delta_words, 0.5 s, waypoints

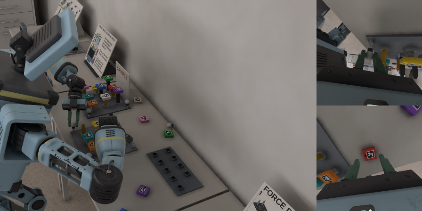R -144 1055 1138, 0 100 0, 35 0 -94, 57. L -347 1057 1414, 4 67 -74, 100 0 5, 23. Base. Camera 1114, 3 55 84, 100 -6 0

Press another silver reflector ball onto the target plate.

L down 7 near 1 tipaway 0 close 5
